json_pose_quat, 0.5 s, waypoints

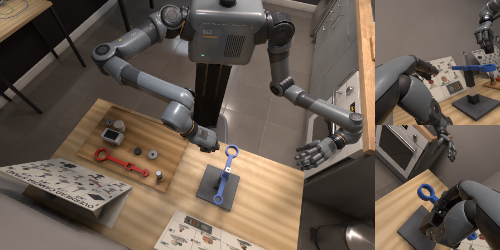R 515 -45 277, 0 1 -100, 13 99 1, 24, tips 17 26 123, 25 66 125, 6 66 124, -13 42 57. L 494 353 209, 15 -73 -67, -68 41 -60, 96, tips 17 13 122, 29 -106 123, 6 -107 125, -18 -107 121. Base. Camera 842 -93 976, -51 -3 -86, -8 100 1
{"right": {"position": [0.515, -0.045, 0.277], "rotation": [0.003, -0.064, -0.998, -0.007], "gripper": 0.024, "thumb": [0.017, 0.026, 0.123], "index": [0.025, 0.066, 0.125], "middle": [0.006, 0.066, 0.124], "ring": [-0.013, 0.042, 0.057]}, "left": {"position": [0.494, 0.353, 0.209], "rotation": [0.086, 0.366, -0.837, 0.399], "gripper": 0.096, "thumb": [0.017, 0.013, 0.122], "index": [0.029, -0.106, 0.123], "middle": [0.006, -0.107, 0.125], "ring": [-0.018, -0.107, 0.121]}, "base": [0.000, 0.000, 0.000]}

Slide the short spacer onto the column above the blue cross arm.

{"right": {"position": [0.599, 0.045, 0.333], "rotation": [-0.001, -0.142, -0.990, -0.013], "gripper": 0.010, "thumb": [0.020, 0.053, 0.114], "index": [0.024, 0.051, 0.120], "middle": [0.006, 0.051, 0.118], "ring": [-0.013, 0.041, 0.057]}, "left": {"rotation": [0.086, 0.365, -0.836, 0.399]}}
